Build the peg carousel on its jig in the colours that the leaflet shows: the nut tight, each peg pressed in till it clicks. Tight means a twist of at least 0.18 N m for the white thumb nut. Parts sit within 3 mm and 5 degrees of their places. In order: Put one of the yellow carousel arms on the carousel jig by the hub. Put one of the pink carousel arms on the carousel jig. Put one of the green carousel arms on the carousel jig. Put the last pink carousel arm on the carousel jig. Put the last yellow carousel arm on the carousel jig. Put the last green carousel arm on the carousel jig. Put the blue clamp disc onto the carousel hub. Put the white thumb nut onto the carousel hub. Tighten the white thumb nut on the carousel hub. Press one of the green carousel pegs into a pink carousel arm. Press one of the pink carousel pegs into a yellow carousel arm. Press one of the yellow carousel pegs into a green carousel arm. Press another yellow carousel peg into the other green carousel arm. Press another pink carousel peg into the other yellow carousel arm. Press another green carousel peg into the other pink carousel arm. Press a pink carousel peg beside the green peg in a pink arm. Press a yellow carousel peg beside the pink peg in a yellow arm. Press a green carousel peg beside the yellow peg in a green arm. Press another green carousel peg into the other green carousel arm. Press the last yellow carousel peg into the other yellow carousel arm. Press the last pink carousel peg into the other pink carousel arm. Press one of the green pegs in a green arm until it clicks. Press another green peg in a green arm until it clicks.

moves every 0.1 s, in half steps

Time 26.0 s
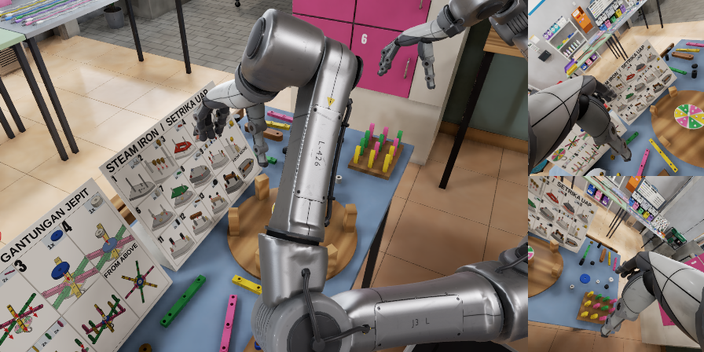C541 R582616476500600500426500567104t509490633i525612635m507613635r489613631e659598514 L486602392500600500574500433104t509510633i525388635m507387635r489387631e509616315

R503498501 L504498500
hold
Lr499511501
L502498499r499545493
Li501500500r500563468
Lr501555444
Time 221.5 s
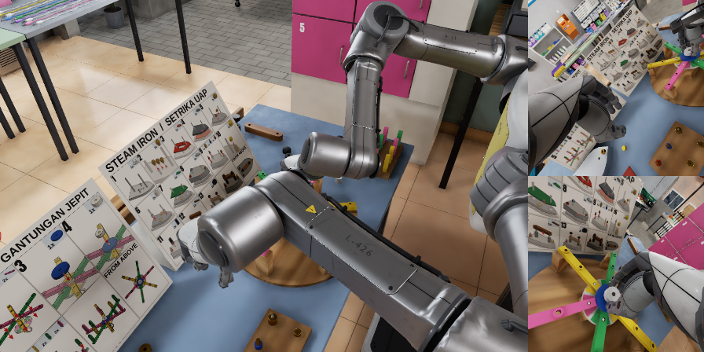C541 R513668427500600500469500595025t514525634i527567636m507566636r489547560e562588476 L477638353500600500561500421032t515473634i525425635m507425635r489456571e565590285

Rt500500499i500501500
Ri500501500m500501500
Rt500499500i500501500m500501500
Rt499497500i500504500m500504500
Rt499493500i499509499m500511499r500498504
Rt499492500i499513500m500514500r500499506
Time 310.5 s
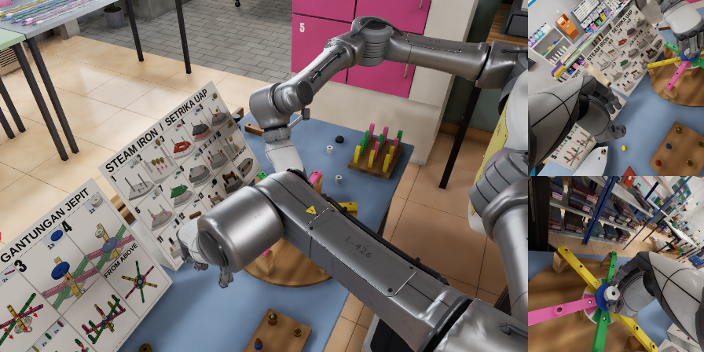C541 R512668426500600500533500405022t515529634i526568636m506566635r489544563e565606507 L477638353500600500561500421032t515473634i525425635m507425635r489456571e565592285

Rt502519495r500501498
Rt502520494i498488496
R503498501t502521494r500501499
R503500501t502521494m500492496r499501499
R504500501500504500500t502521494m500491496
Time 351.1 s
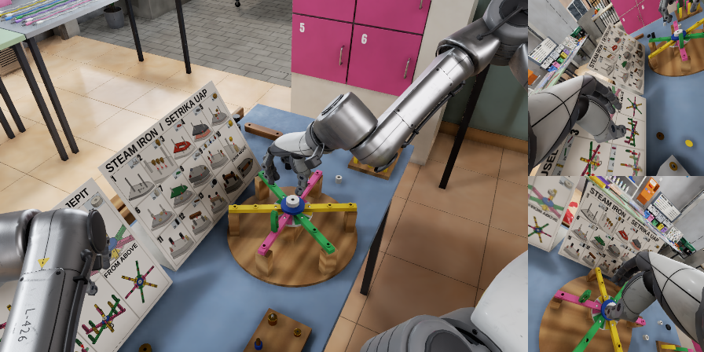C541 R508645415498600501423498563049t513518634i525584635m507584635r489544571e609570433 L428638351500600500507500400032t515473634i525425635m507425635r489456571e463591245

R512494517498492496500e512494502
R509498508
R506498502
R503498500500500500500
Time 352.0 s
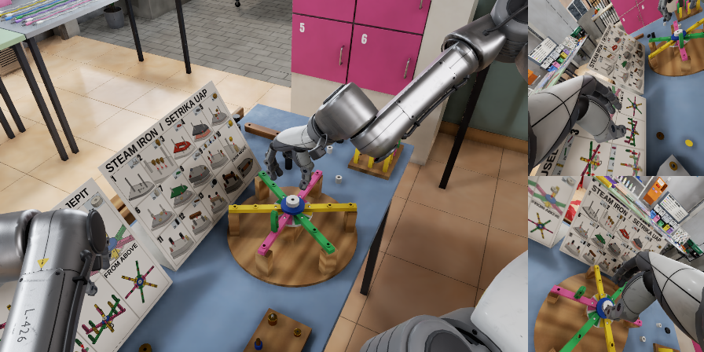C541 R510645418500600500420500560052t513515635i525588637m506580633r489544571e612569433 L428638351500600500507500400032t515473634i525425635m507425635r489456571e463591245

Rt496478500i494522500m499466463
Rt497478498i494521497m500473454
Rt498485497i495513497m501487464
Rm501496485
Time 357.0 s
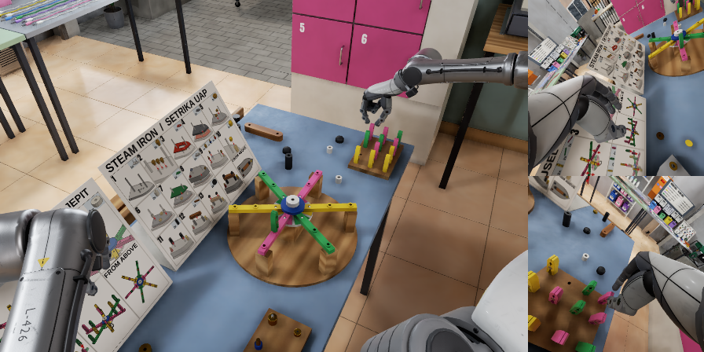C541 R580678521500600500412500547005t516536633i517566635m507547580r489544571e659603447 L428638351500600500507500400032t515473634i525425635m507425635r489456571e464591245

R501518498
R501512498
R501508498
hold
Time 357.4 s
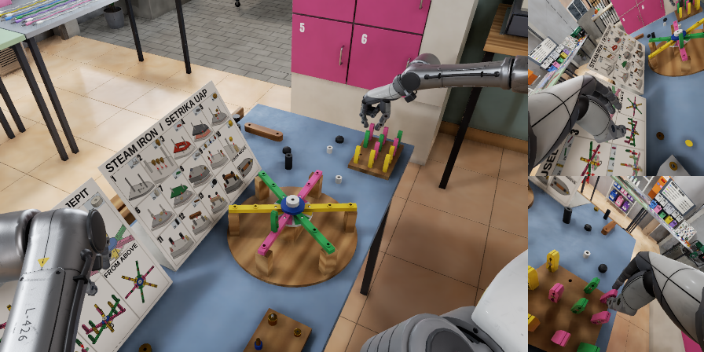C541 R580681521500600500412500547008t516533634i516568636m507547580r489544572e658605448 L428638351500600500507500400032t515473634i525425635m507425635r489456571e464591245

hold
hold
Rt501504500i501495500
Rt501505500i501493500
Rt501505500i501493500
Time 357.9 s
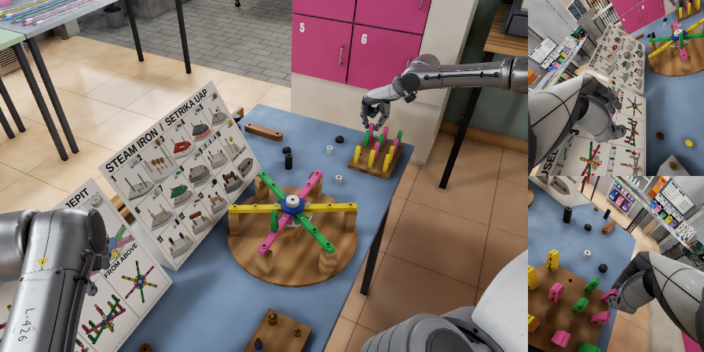C541 R580681521500600500412500547002t516537634i517563636m507547580r489544572e658605448 L428638351500600500507500400032t515473634i525425635m507425635r489456571e464591245

Rt501504500i501493499
Rt500505498i501493497r500500499
Rt502516494i503483493m500500497r500500497
Rt503526489i505475488
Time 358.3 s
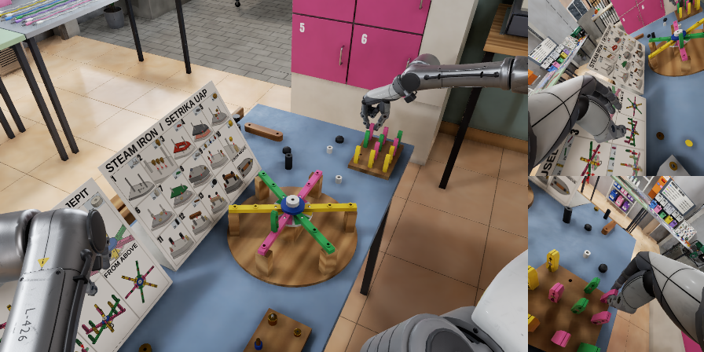C541 R580681521500600500412500547000t516538634i518560635m507547579r489544570e658605448 L428638351500600500507500400032t515473634i525425635m507425635r489456571e464591245

Rt503528488i505474487m500500496r500500497
Rt503527489m500500497r500500497
Rt503527489m500500497r500500497
Rt503527489m500500497r500500497
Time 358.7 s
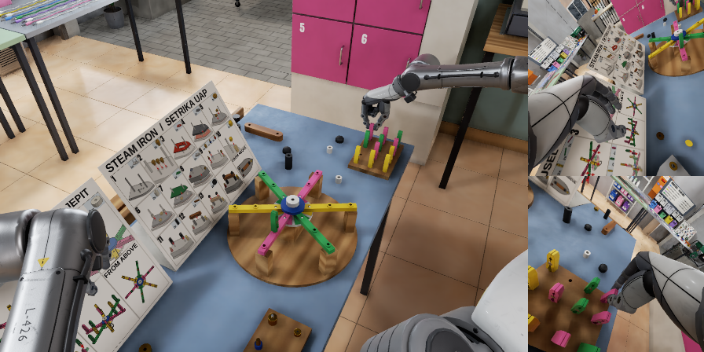C541 R580681521500600500412500547000t517538634i517560635m507547575r489544566e658605448 L428638351500600500507500400032t515473634i525425635m507425635r489456571e464591245

Rt503527489i505474488m500500497r500501497
Rt503527489m500500497r500501497
Rt503527489m500500497r500501497
R503494497t503527489m500500497r500501497
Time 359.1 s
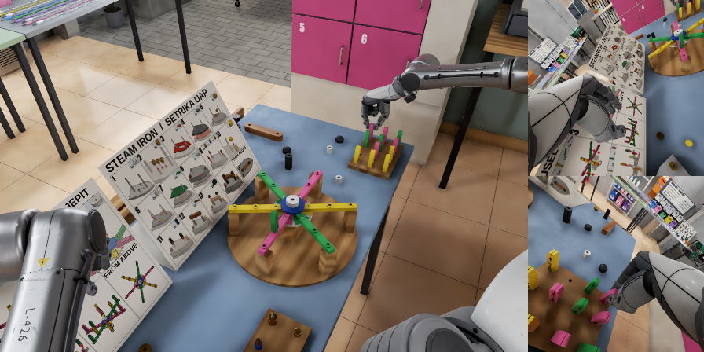C541 R580681521500600500412500547000t517538634i517560635m507548571r489545562e658605448 L428638351500600500507500400032t515473634i525425635m507425635r489456571e464591245

R503490497t503527488m500500497
R503486497t503527488m500501497r500501498
R503482497t503527488r500501499
R503478497t502526489i505473487
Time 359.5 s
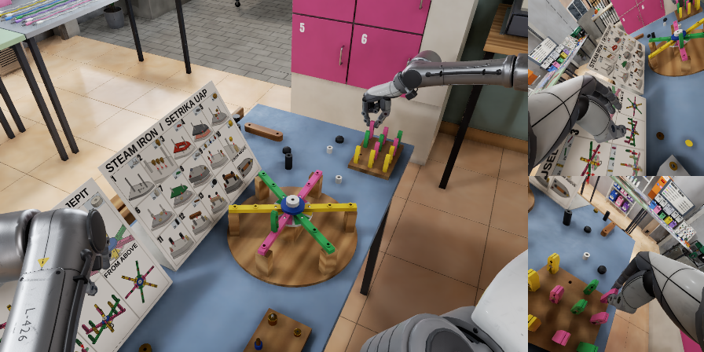C541 R580678521500600500412500547000t517539634i517561635m507549568r489546560e659604447 L428638351500600500507500400032t515473634i525425635m507425635r489456571e464591245

R501470498t502526489
R503456500t502526489e494480498
R503442500t503526489e495472496
R501430498t503526489e498470496
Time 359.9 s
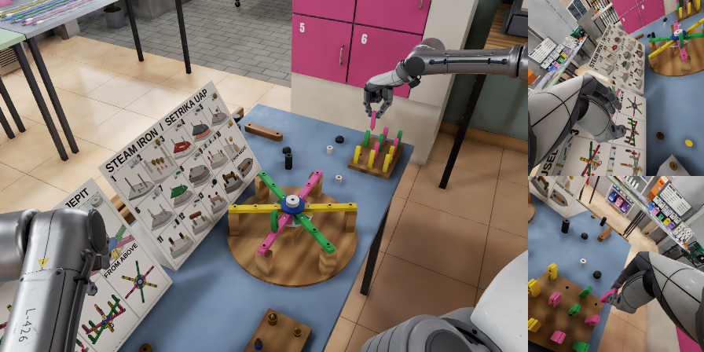C541 R580670521500600500412500547000t517539634i518561636m507549568r489546560e659599446 L428638351500600500507500400032t515473634i525425635m507425635r489456571e464591245

R496420492t503526489e497466495
R488418483t503526489e496462492
R475428467500504500500t503526489
R458450450500512500500t503526489
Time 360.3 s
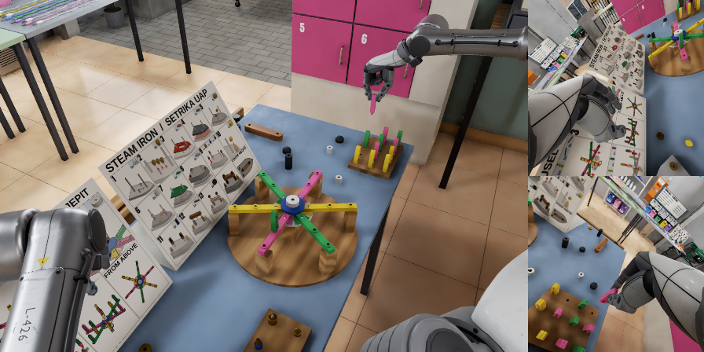C541 R575652516500600501413500550000t517539634i518561636m507549568r489546560e661590444 L428638351500600500507500400032t515473634i525425635m507425635r489456571e464591245

R447474439498518499500t503526489
R440488434500522500500t503526489
R437496431500524500500t503526489e472464493
R437498431499526502500t503526489e464468494
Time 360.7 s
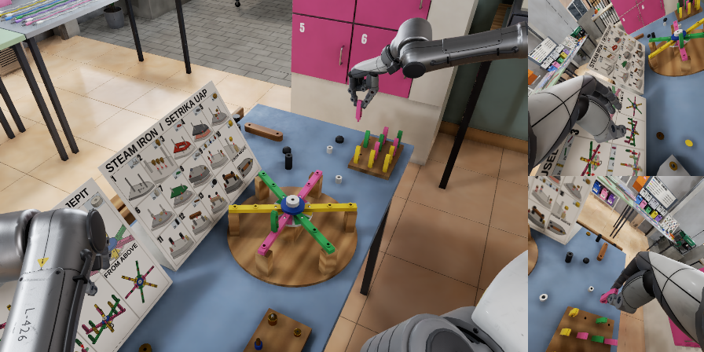C541 R561649501501600500423500564000t517539634i518561636m507549568r489546560e657581442 L428638351500600500507500400032t515473634i525425635m507425635r489456571e464590245

R440498431500528503500t503526489
R443498428500530503500t503526489
R441498429499532502500t503526489
R438502430500532500500t503526489
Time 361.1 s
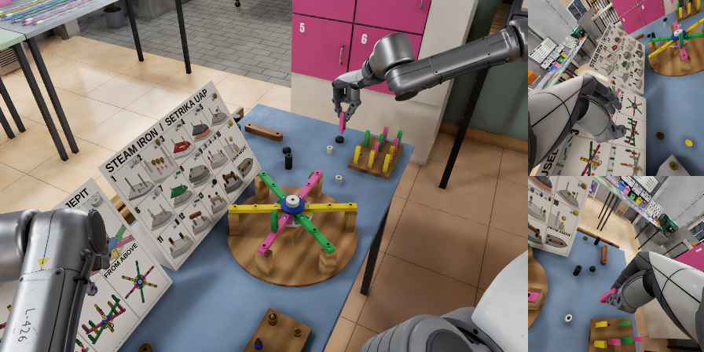C541 R548649486500600501440500580000t517539634i518561636m507549568r489546560e649577442 L428638351500600500507500400032t515473634i525425635m507425635r489456571e463591245

R437500431500532500500t503526489e424486495
R436498433500534500500t503526489e415484491
R437498431500534500500t503526489e409488488
R439496433500532500500t503526489e407488484
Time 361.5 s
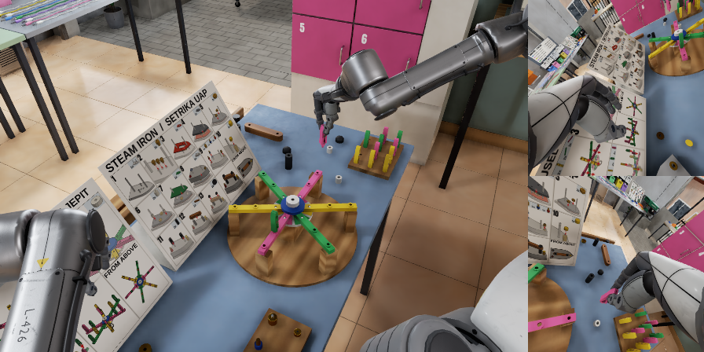C541 R535649473500600501460499591000t517539634i518561636m507549568r489546560e632573440 L427638351500600500507500400032t515473634i525425635m507425635r489456571e464591245

R440498431500532500500t503526489e405490477
R441500429500530500500t503526489e403494473
R441500429500528500500t503526489e404496469
R440496431500528500500t503526489e404498463
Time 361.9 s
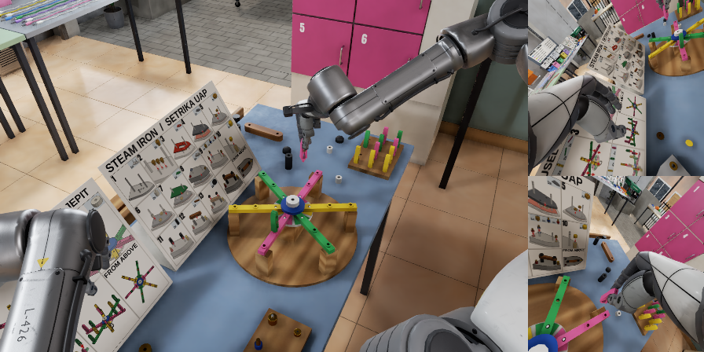C541 R519649456500600501485499599000t517539634i518561636m507549568r489546560e612571434 L427638351500600500507500400032t515473634i525425635m507425635r489456571e463590245

R439496433501526498500t503526489e406502457
R439494433501522498500t503526489e407506453
R437494431500516500500t503526489e414508451
R437496431500510500500t503526489
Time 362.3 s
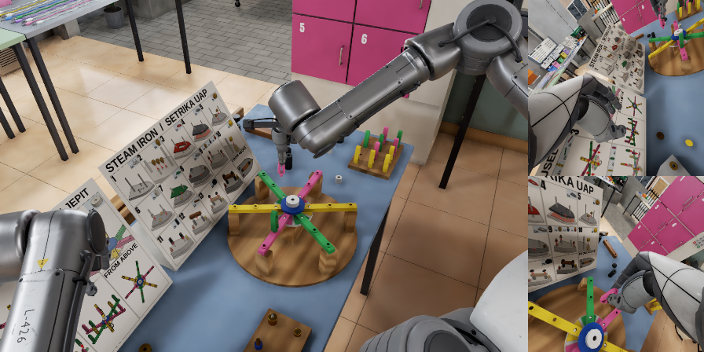C541 R505649441501600501500499600000t517539634i518561636m507549568r489546560e593571424 L427638351500600500507500400032t515473634i525425635m507425635r489456571e463591245

R443500434500506500500t503526489
R448502440502504501500t504526489
R458508450t504526489
R466520460t504526489
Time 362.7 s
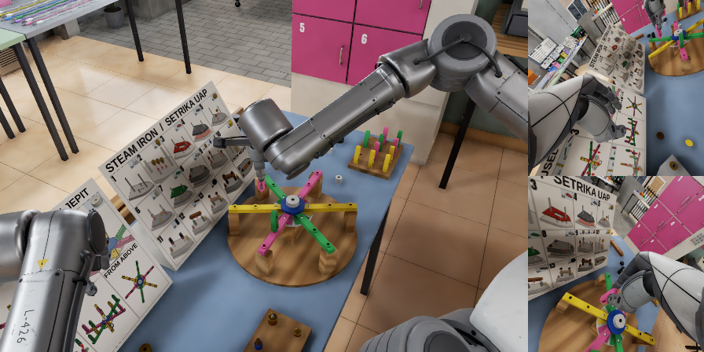C541 R493651429501600501503499600000t517539634i518561636m507549568r489546560e580574415 L427638351500600500507500400032t515473634i525425635m507425635r489456571e463591245

R477528474t504526489
R490528487t504526489e479520488
R500524497t504526489e487514494
R503516500t504526489
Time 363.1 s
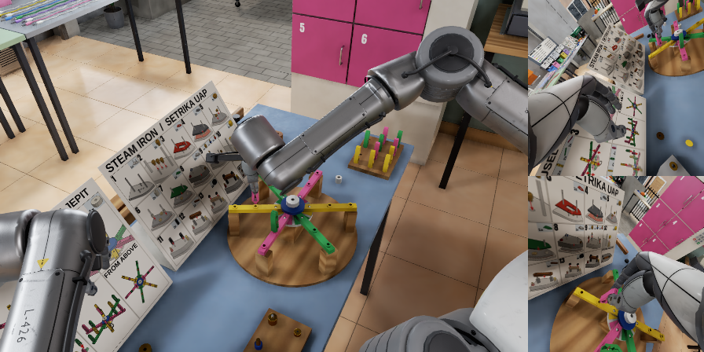C541 R491657426501600501503499600000t517539634i518561636m507549568r489546560e575578413 L427638351500600500507500400032t515473634i525425635m507425635r489456571e463591245

R503508500t504526489
Rt504526489
Rt504526489
Rt504526489
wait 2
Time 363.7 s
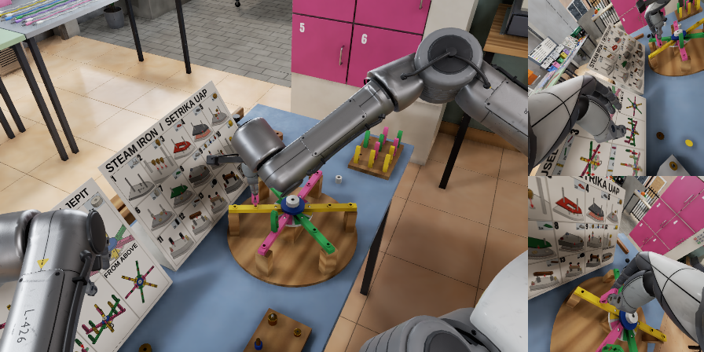C541 R491657426500600501502499600000t517539634i518561636m507549568r489546560e575579413 L427638351500600500507500400032t515473634i525425635m507425635r489456571e463591245

R503498500504502498500
R503500500507502498500
R503500497506502499500
R503500497503500500500
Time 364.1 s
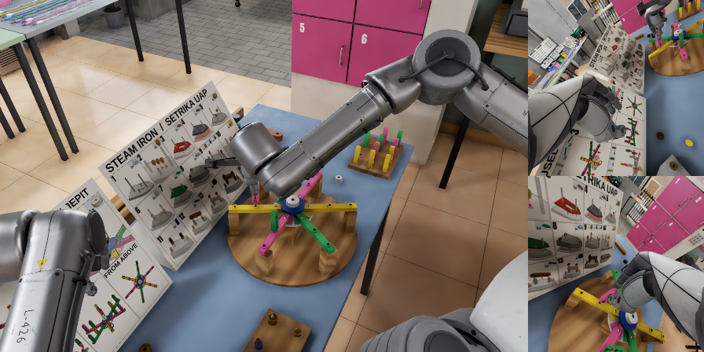C541 R491658426501600505504495600000t517539634i518561636m507549568r489546560e574579411 L427638351500600500507500400032t515473634i525425635m507425635r489456571e463591245

R501502498503500500500
hold
R504502498
R504504498
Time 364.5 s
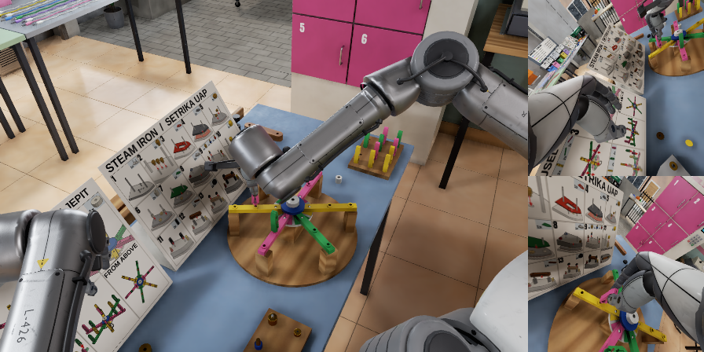C541 R490658426502600506504494600000t517539634i518561636m507549568r489546560e573580411 L427638351500600500507500400032t515473634i525425635m507425635r489456571e463591245

R503504500
R503506500
R503508500
R503508500
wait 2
R503504500
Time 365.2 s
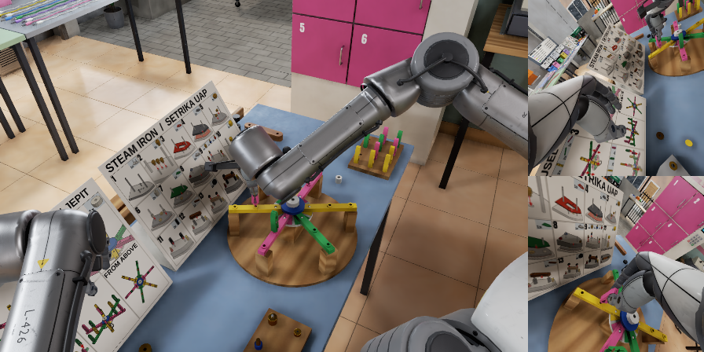C541 R490659426501600506504494600000t517539634i518561636m507549568r489546560e573580411 L428638351500600500507500400032t515473634i525425635m507425635r489456571e463591246

R504500498
R504496498
R504494498
hold
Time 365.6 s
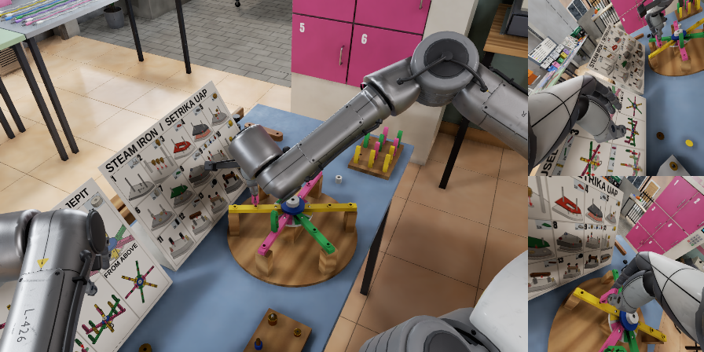C541 R490658426502600506504494600000t517539634i518561636m507549568r489546560e573580411 L427638351500600500507500400032t515473634i525425635m507425635r489456571e463591245

R503496497
hold
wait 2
R504500498
R504502498
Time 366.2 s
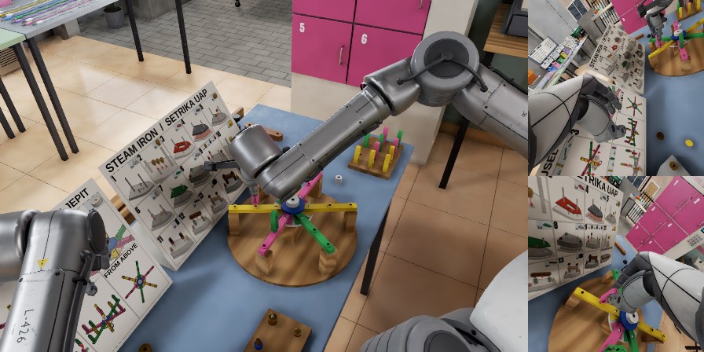C541 R490658426502600506504494600000t517539634i518561636m507549568r489546560e573580411 L427638351500600500507500400032t515473634i525425635m507425635r489456571e463591245

R504504498
R503504500
R503504500
R504506498
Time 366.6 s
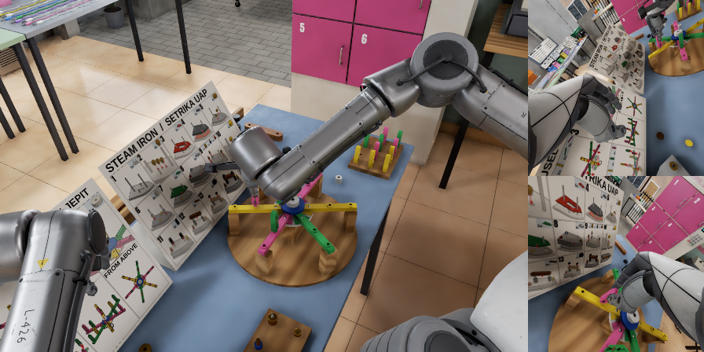C541 R490659426502600506504494600000t517539634i518561636m507549568r489546560e573580411 L428638351500600500507500400032t515473634i525425635m507425635r489456571e463591245

R504508498
hold
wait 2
R503506500
R502506501
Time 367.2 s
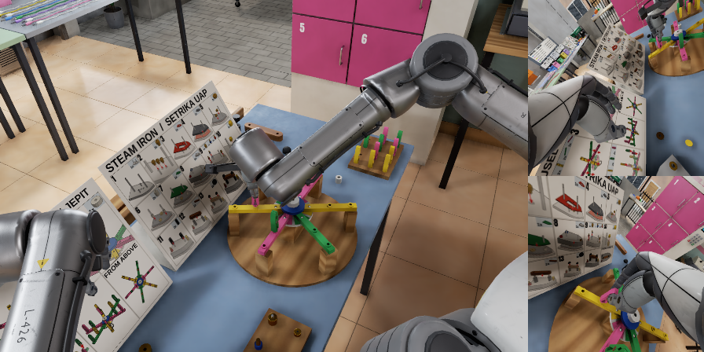C541 R491660426501600506504494600000t517539634i518561636m507549568r489546560e573581411 L428638351500600500507500400032t515473634i525425635m507425635r489456571e463591245

R503508500
R503510500
R503510500
R503508500
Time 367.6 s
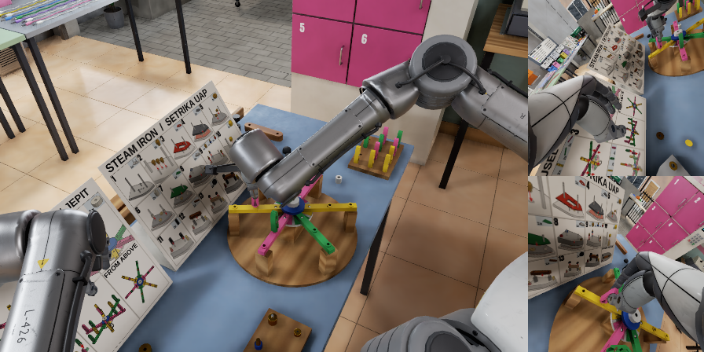C541 R490660426501600506504494600000t517539634i518561636m507549568r489546560e573581411 L428638351500600500507500400032t515473634i525425635m507425635r489456571e463591245

R503506500
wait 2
R503506500
R504508501
hold
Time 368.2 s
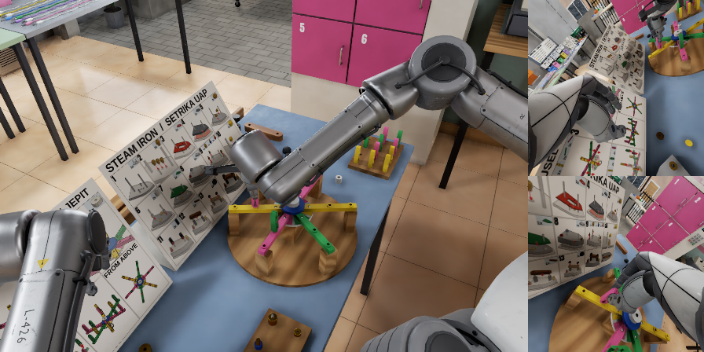C541 R490661426501600506504494600000t517539633i518561636m507549568r489546560e573581412 L428638351500600500507500400032t515473634i525425635m507425635r489456571e463591245

R503510500
hold
hold
R504506498
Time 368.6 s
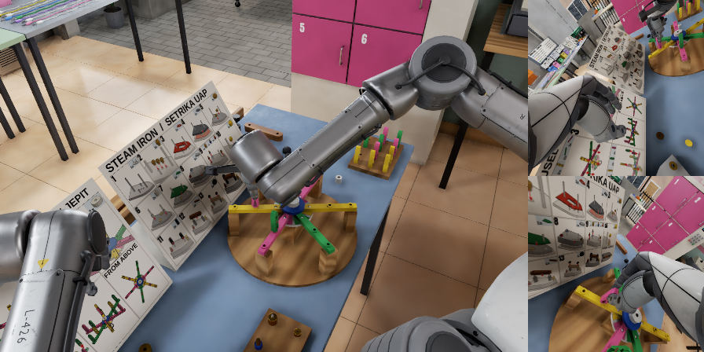C541 R490661426501600506504494600000t517539633i518561636m507549568r489546560e573582412 L428638351500600500507500400032t515473634i525425635m507425635r489456571e463591246

R504502498
R503498500
R503496500
hold
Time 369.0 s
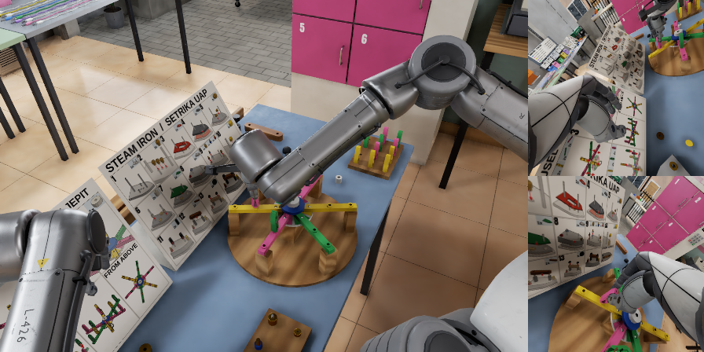C541 R490661426502600506504494600000t517539634i518561636m507549568r489546560e573581412 L427638351500600500507500400032t515473634i525425635m507425635r489456571e463591245

R504496498
hold
hold
R503494500
hold
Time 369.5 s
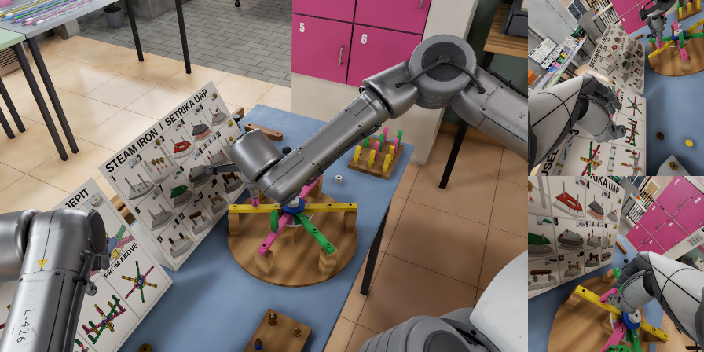C541 R490660426502600506504494600000t517539634i518561636m507549568r489546560e573581412 L427638351500600500507500400032t515473634i525425635m507425635r489456571e463591245

R504494498
hold
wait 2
R503498500t503513496i502486495
R502500501t500501500i500499500
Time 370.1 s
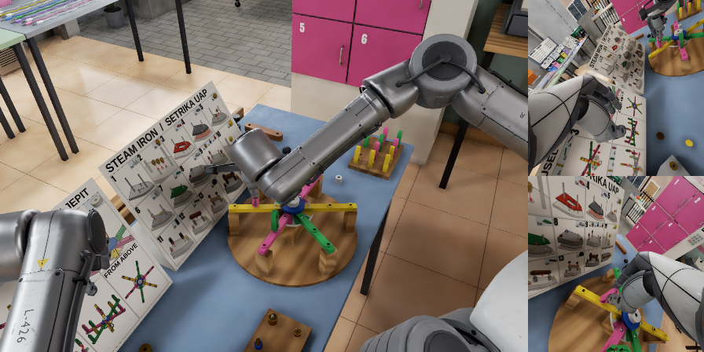C541 R491660426502600506504494600000t517539634i518561636m507549568r489546560e573581412 L427638351500600500507500400032t515473634i525425635m507425635r489456571e464591245

Rt500499500i500501500
hold
R504498498t500500499i500500499
R504494498t500500499i500501499
R504488498t499496500i499505500m500500501
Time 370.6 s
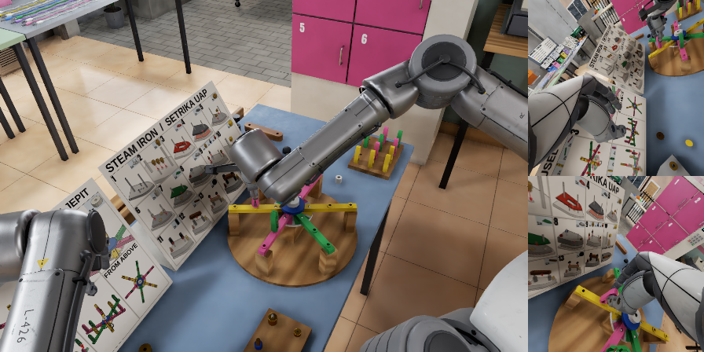C541 R490660426502600506504494600003t516536634i518563635m507549568r489546560e573581412 L427638351500600500507500400032t515473634i525425635m507425635r489456571e463591245

R504482498t499494500i499508500m500500502r500498505e498492493
R503476500i498506500m500499507r500497507e499488492
R503468500t500498501i499502500m500499505r500497507e501488493
R507460503m500499508r500499506e507482498
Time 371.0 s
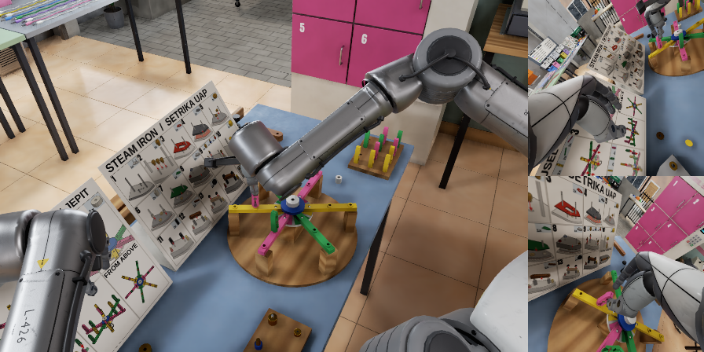C541 R491655426501600506504494600012t515531634i516570635m507547573r489543566e574578411 L427638351500600500507500400032t515473634i525425635m507425635r489456571e463591245

R517454511r500500504e516476505
R535464526500496500500t500501500m499500505e534476522
R553480543498490499500r500500502e551480539
R564494554497482500500m500500502r500500501e568486552
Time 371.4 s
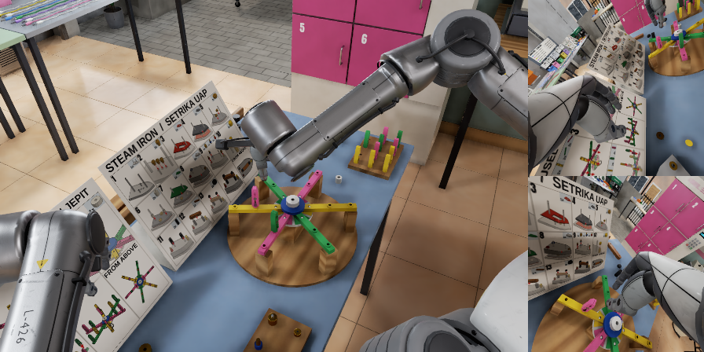C541 R497648432502600506500494600010t515532634i517569636m507547579r489543571e582572416 L427638351500600500507500400032t515473634i525425635m507425635r489456571e463590245

R570502559497476500500m500500501e583490559
R572504561497472500500e589494559
R570502557497470500500
R565500550497468500500
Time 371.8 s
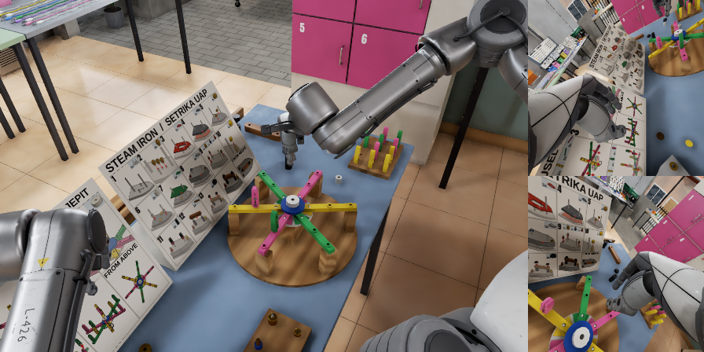C541 R512649445500600505479496598010t515532634i517569636m507547580r489543571e602569429 L428638351500600500507500400032t515473634i525425635m507425635r489456571e464591245

R561500549498466499500
R557500551500468500500e583508534
R557500551497468500500e583508528
R556500548497468500500e582512525
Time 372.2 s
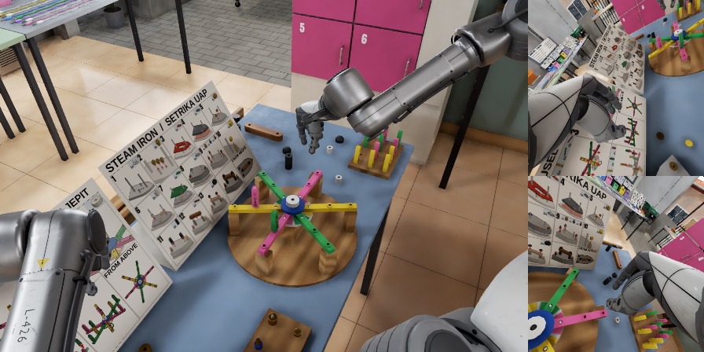C541 R524649456500600504455497589010t515532634i517569636m507547580r489543571e622570437 L428638351500600500507500400032t515473634i525425635m507425635r489456571e464591245

R558502549497468500500e580516521
R557500551497468500500e577514516
R557500551497468500500e571512511
R557500551497468500500e566512507
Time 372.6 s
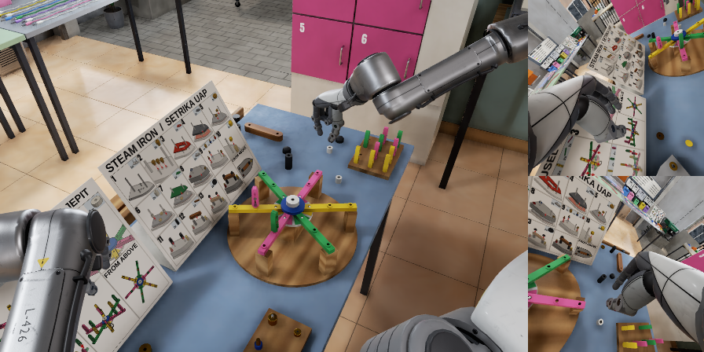C541 R537650467500600502434498575010t515532634i517569636m507547580r489543571e639573440 L428638351500600500507500400032t515473634i525425635m507425635r489456571e464591245

R559502551497468500500e562510503
R564502554498468499500e556508501
R569500558500470500500e550506499
R570502559500472500500
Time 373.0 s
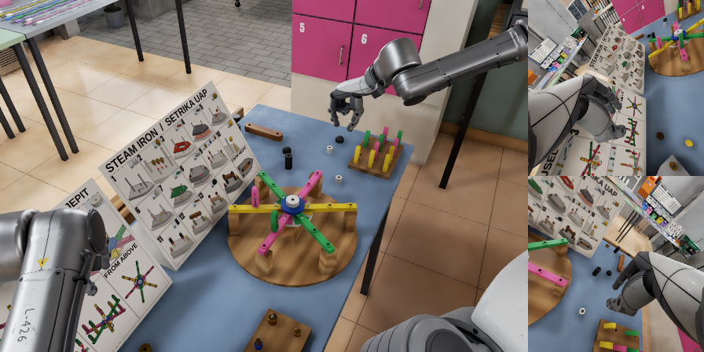C541 R550651480500600501418500557010t515532634i517569636m507547580r489543571e653574440 L428638351500600500507500400032t515473634i525425635m507425635r489456571e464591245

R568508555498476499500
R559530548498486499500
R547552541
R528566525e500534513
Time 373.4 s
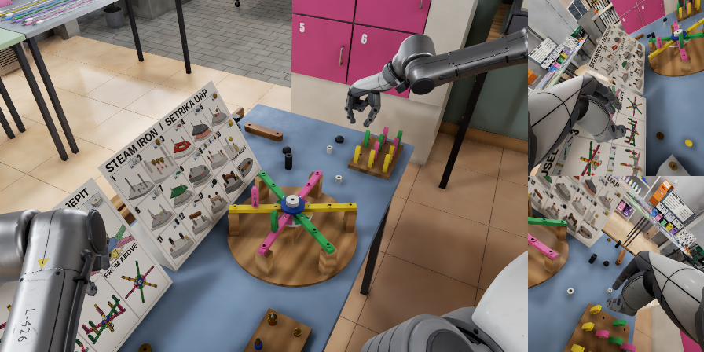C541 R563657491500600500412500547010t515532634i517569636m507547580r489543571e660580441 L428638351500600500507500400032t515473634i525425635m507425635r489456571e464591245

R512570510e490532512
R504562501e490530512
R503550497e491528511
R503542497e492526509
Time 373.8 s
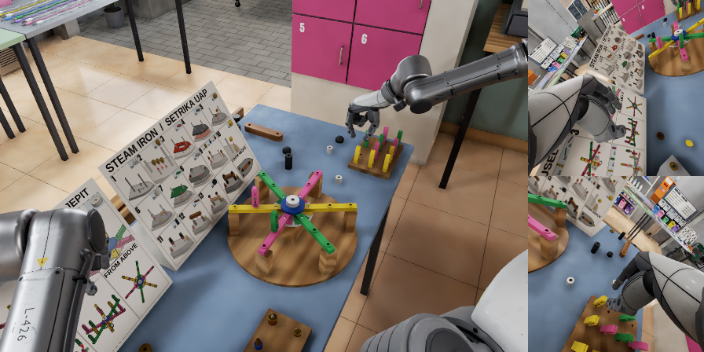C541 R564671492501600500412501547010t515532634i517569636m507547580r489543571e659586444 L427638351500600500507500400032t515473634i525425635m507425635r489456571e464590245

R505538497e494524508
R504530498
R501524498
R500520500
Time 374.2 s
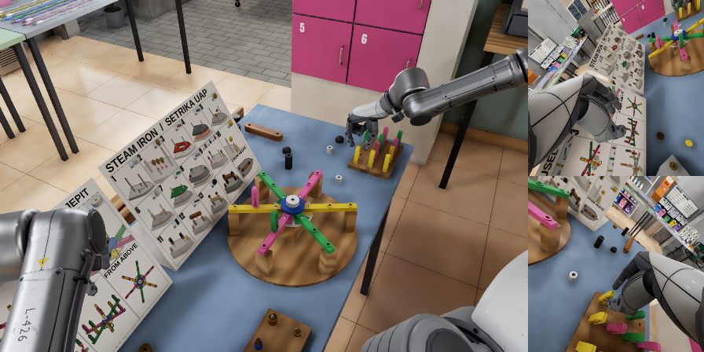C541 R564678492501600500412501548010t515532634i517569636m507547580r489543571e658590445 L428638351500600500507500400032t515473634i525425635m507425635r489456571e464590245

R501514498
R501508498
R504506498
hold
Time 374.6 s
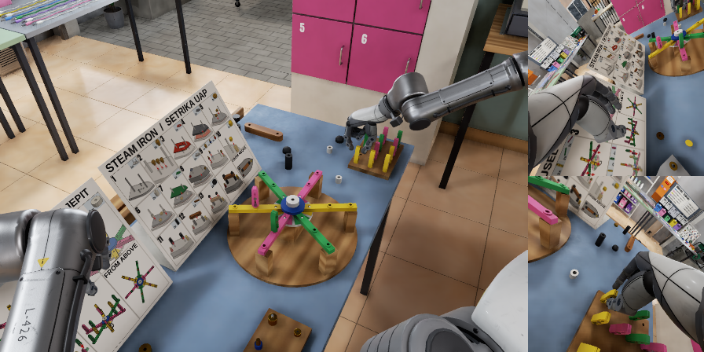C541 R564681492501600500412501548010t515532634i517569636m507547580r489543571e658592446 L428638351500600500507500400032t515473634i525425635m507425635r489456571e464590245

hold
R501498498
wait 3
Rt501504500i500496500
Rt501505500i500494500
Rt501505500
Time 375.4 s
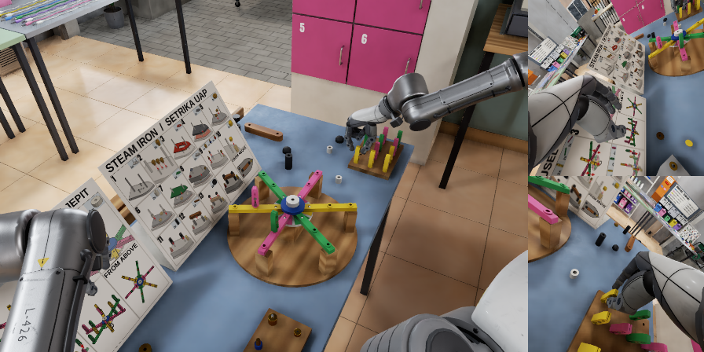C541 R564681492501600500412501548005t516535634i517566636m507547580r489543571e658592446 L428638351500600500507500400032t515473634i525425635m507425635r489456571e464590245

Rt501505500i501494500
Rt501504500i501494500
Rt500501500i500498500
Rt501511496i502489495m500500499r500500499
